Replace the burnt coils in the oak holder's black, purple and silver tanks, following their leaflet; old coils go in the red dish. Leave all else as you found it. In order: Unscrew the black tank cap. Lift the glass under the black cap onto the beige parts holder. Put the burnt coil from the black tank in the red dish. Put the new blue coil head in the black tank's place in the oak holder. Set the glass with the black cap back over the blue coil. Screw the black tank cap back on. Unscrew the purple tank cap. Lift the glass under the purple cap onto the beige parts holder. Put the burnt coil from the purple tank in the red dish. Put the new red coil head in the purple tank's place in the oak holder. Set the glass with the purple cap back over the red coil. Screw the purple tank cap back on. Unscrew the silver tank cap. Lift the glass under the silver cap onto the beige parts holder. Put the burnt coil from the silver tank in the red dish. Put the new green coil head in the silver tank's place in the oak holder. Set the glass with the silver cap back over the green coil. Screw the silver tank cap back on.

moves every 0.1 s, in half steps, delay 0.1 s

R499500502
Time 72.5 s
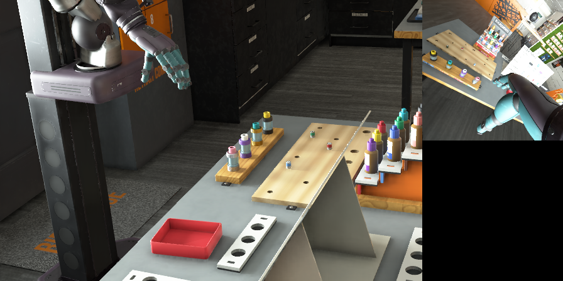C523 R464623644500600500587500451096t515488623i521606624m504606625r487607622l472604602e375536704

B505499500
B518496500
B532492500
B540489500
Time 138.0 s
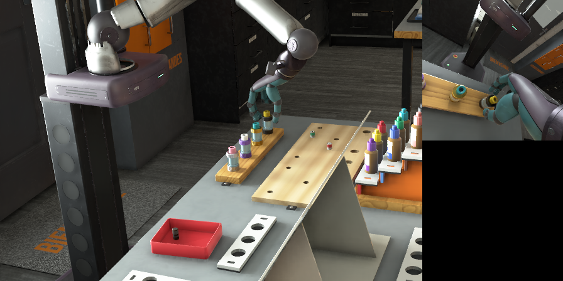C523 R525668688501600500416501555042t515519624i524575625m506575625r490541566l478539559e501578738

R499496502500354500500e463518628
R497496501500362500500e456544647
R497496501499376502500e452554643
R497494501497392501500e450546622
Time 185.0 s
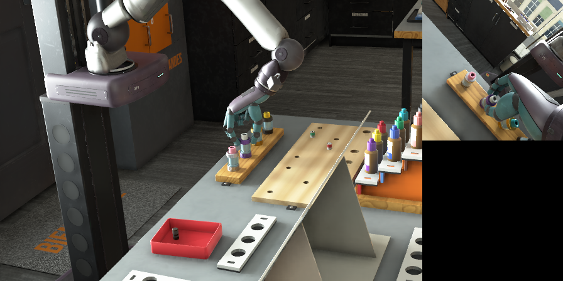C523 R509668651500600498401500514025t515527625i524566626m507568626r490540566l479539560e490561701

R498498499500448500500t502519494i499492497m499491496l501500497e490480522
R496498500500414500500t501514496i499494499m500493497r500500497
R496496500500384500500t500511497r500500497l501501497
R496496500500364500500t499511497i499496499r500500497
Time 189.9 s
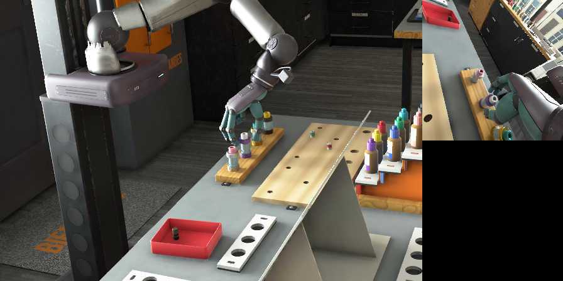C523 R509667651501600498402500481040t514520624i524573625m506575625r490542559l478541554e505589739

R498502499500646500500r500500504l500500503
R498502499502650501500r500500502e496492367
R498500499503652499500r500500502l501500501e479456366
R498500499503652499500l501500501e462428374
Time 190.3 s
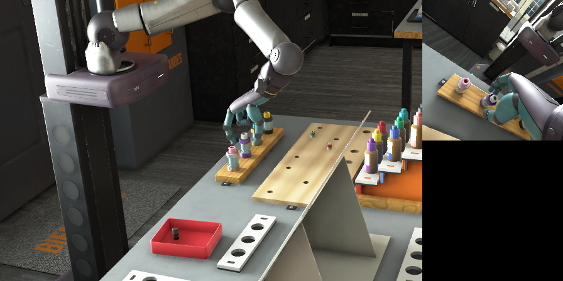C523 R509668651499600497415501552041t515518624i524574625m506575625r490541564l478541557e506591720

R498500499503654499500r500499501
R498502499503654499500r500499501l500499501
R500502500501654498500
R500504500501654498500
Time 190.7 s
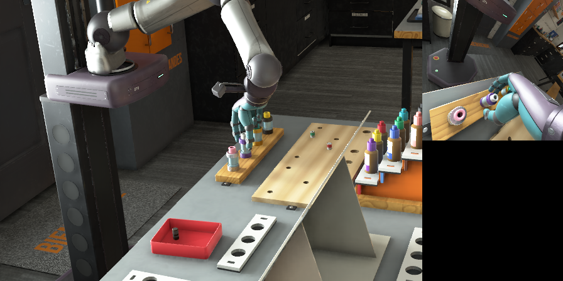C523 R509669651498600499481501598041t515518624i524574625m506575625r490540566l478540558e501582703

R498506499501654498500l501499501
R496508498501652498500
R496508498501646498500
R498506499498636499500
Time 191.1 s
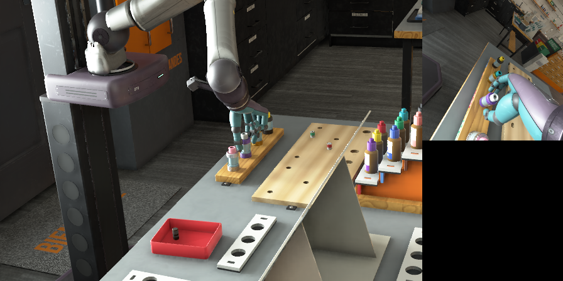C523 R509670651498600501567501574041t515518624i524574625m506575625r490540566l479539560e497573703

R498506499498620499500e494464557
R496504498498604499500
R496504500498584499500
R496502500498564499500
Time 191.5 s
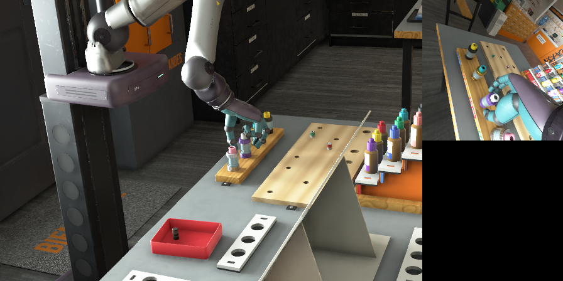C523 R509671651499600502597501524041t515518624i524574625m506575625r490540566l479539560e497568710

R496502500500540500500
hold
hold
hold
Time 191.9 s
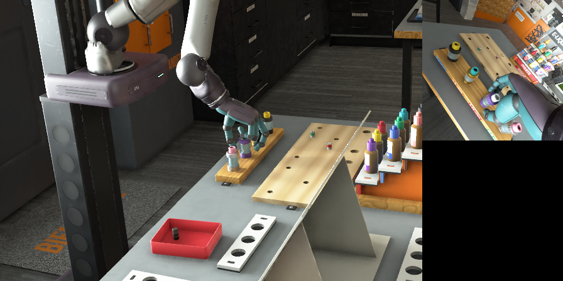C523 R508672651499600502600501496041t515518624i524574625m506575625r490540566l479539560e496566715

hold
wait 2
R498498504t500508500i499493500m500492500
R498498505t500512500i499489500m500488500
Rt500511500i500490500m500489500
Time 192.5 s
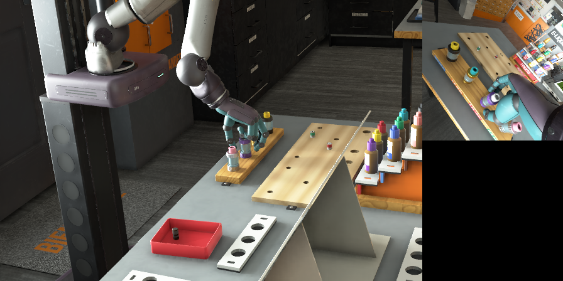C523 R508672651499600502600501495038t515520624i524573625m506573625r490540566l479539560e496566715

Rt500503500i500497500
Rm500499499
Rt501508498i499498499m500497498r500500498l500501498
Rt502515496i499494498m500494497r500500497l500500497
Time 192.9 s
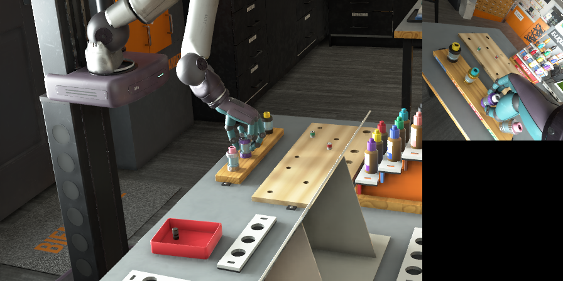C523 R508672651499600502600501495023t514526624i524565625m506564626r490540566l479539560e496565715

Rt502516495i499493498m500493497r500500497l501500497
R497496501t502516495i499492498m500492497r500500497l501501498
R499494502r500500497l501501498
R499488502r500500497l500500498
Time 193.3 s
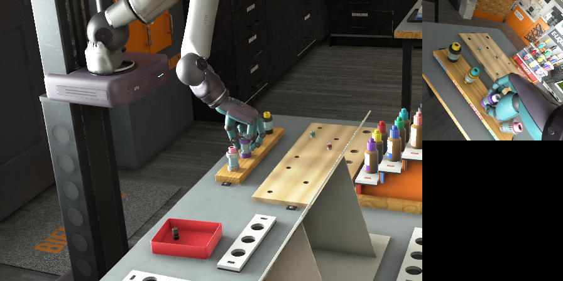C523 R508672651499600502600501495020t515529624i524565625m507564625r490540562l479539556e496565715

R500486500t501515496r500500497l500500498
R498486499
Rr500501497l500501498
hold
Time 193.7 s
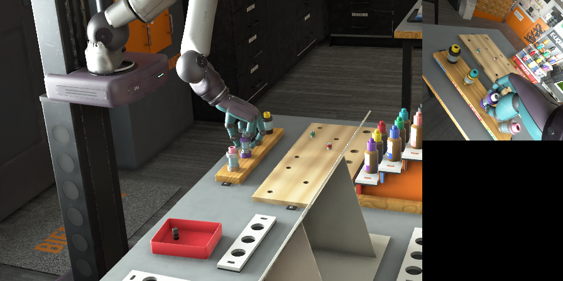C523 R508670652499600502600501495020t515529624i524565625m507564625r490540559l479540554e495564716

hold
Rr499501499l500501499
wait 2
R500478500t502515496r500502499e497492512
R505462498
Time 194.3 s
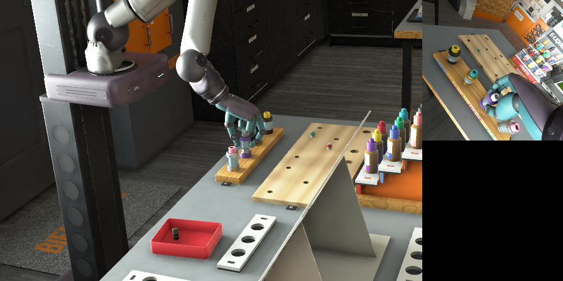C523 R508669652499600502600501495020t515529624i524565625m507564625r490541557l478542551e495564716

R533458486
R564474474500498500500
R594498461500496500500
R608518454e528550477
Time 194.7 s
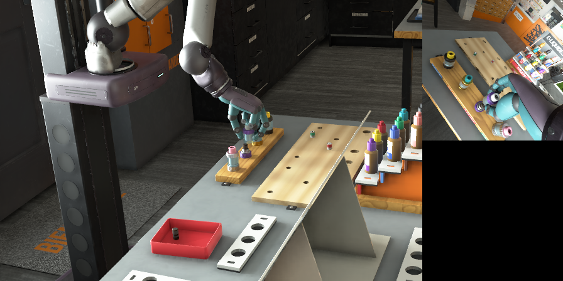C523 R512664650499600502600501495020t515529624i524565625m507564625r490543556l478542551e494562718

R605530455498496499500e530560472
R592536460e528562471
R572542471499498497500
R551544479
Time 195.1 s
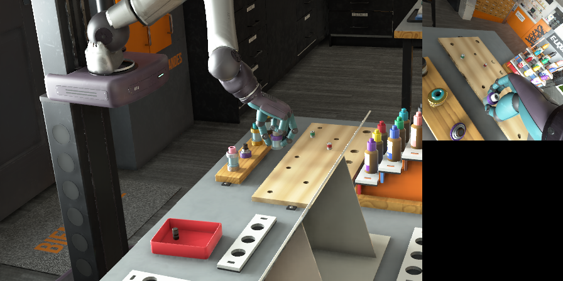C523 R529668643499600502600501498020t515529624i524565625m507564625r490543556l478542551e498570714

R529542489
R515534496
R503522499
hold
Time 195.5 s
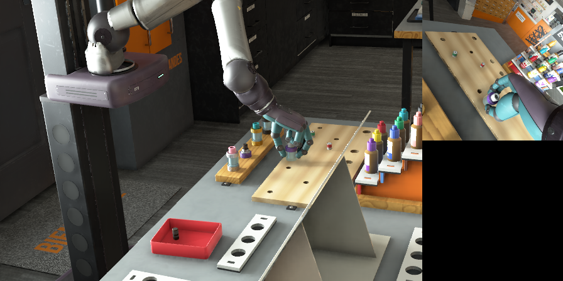C523 R536675640499600502600501498020t515529624i524565625m507564625r490543556l478542551e501576711

hold
R498500499
hold
hold
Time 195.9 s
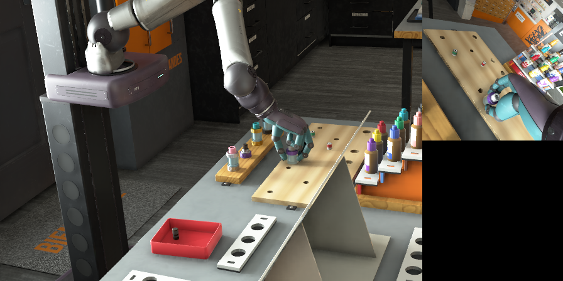C523 R536676640500600501600500498020t515529624i524565625m507564625r490543556l478542551e501577710

hold
Rt500508498i499496499m500496499
R498498499t500501500i500500501m500499500
Rt500498500i500502500m500502500
R498494499t500496500i500504500m500504500
R497476501t500493500i500508500m500509500r500499502l500499501
R497452501t500493500i500507500m500508500r500497503l500500503
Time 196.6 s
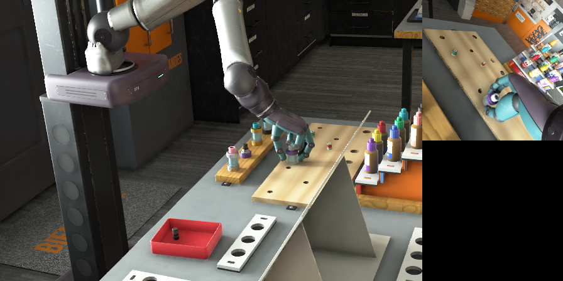C523 R536676640500600501600500498027t515525624i524568625m507567625r490543556l478542551e501577710

R497432501t500496500i500503500r500498506l500499504
R491422505500502500500i500501500r500499504l501497504
R460434517500512500500l501498504e481452538
R423452531502522501500r500500502l501499504e477446551
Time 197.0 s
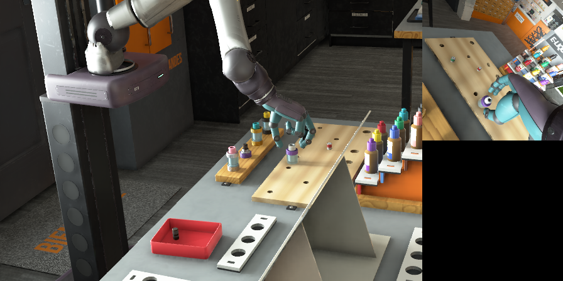C523 R536666641500600501600500497039t515520624i524573625m507574625r490540562l478539556e499572712

R389476543502530501500r500500502l500500502e476448555
R377494546500534500500r500500502l500500502
R383510542500534500500r500500502
R399520536500530500500r500500502
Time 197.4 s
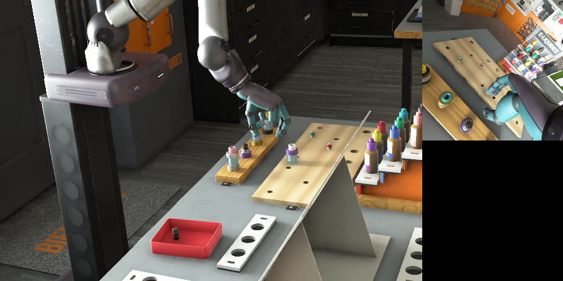C523 R520662647500600501598500482039t515520624i524574625m507574625r490540564l478539559e495563720

R425530526501522503500
R451538516501514503500r500500501
R473544507e518528493
R487542501e520532489
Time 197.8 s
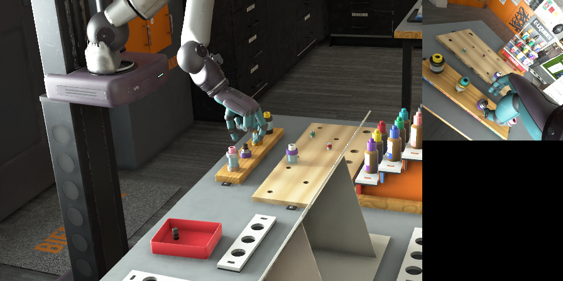C523 R509667651500600502595501470039t515520624i524574625m507574625r490540566l478539560e493561723

R494530499
hold
hold
hold
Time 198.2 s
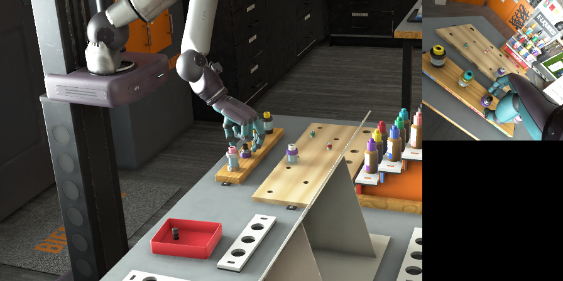C523 R508672651499600502595501469039t515520624i524574625m507574625r490540566l478539560e496565722

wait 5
R500496500
hold
hold
hold
hold
Rt500512500i500488500m500488500
